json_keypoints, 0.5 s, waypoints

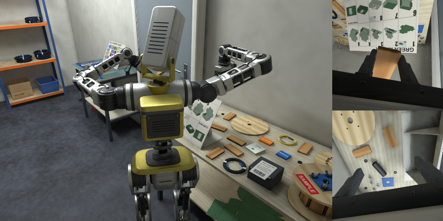R 362 -422 1103, 0 0 -100, -54 84 0, 110. L 420 -5 1161, 0 -71 -71, 100 0 0, 45. Base. Camera -932 86 1620, 88 -11 -46, -13 -99 -2
{"right": {"points": [361.9, -422.3, 1223.2, 397.5, -476.3, 1103.0, 326.8, -367.2, 1103.4]}, "left": {"points": [420.5, 79.5, 1245.4, 452.7, -5.5, 1160.5, 387.5, -5.5, 1160.8]}, "base": [0.0, 0.0, 0.000]}

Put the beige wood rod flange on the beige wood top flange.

{"right": {"points": [339.4, -458.2, 1202.8, 355.7, -521.0, 1082.8, 321.9, -395.4, 1082.9]}, "left": {"points": [420.3, 79.2, 1245.6, 447.7, -5.8, 1160.7, 392.3, -5.7, 1160.9]}}
